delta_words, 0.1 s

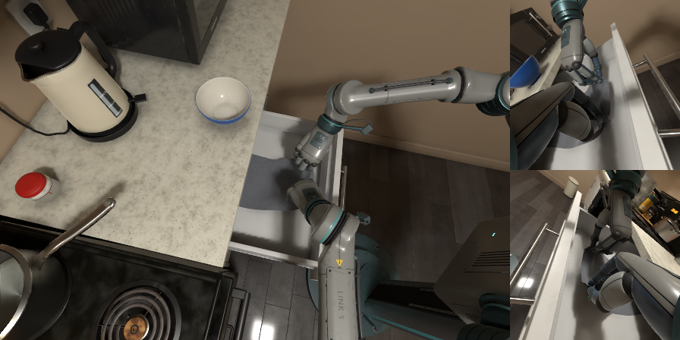R 194 637 291, 1 100 1, -59 1 -81, 1, tips 16 44 119, 21 58 122, 4 61 122, -13 58 120, -27 59 108. L 167 637 181, 1 100 1, 21 1 -98, 0, tips 16 -45 119, 21 -59 122, 4 -56 122, -13 -54 119, -28 -56 107. Camera 1480, 4 92 39, 100 -5 0

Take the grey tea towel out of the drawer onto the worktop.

R left 2 up 6 close 1t501503499i500497499m500500500r500500499l500500500 L left 1 up 6 tipaway 0 open 1t500496499i500504499m500501500r500500500l500500500
